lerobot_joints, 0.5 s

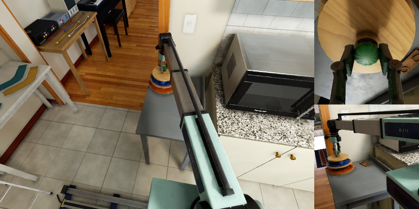R joints -18 89 224 225 0 -89 154, 914 278 160, 0 0 -100, 69 -72 0, 39. Torso joints 693. Camera 29 182 894, 59 10 -80, 17 -99 0
{"j1.pos": -17.9, "j2.pos": 89.1, "j3.pos": 223.5, "j4.pos": 224.9, "j5.pos": -0.2, "j6.pos": -89.3, "j7.pos": 154.0, "grip.pos": 40, "t1.pos": 693.0}

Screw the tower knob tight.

{"j1.pos": -17.9, "j2.pos": 89.2, "j3.pos": 222.5, "j4.pos": 223.9, "j5.pos": -0.3, "j6.pos": -89.0, "j7.pos": 154.1, "grip.pos": 57, "t1.pos": 693.2}
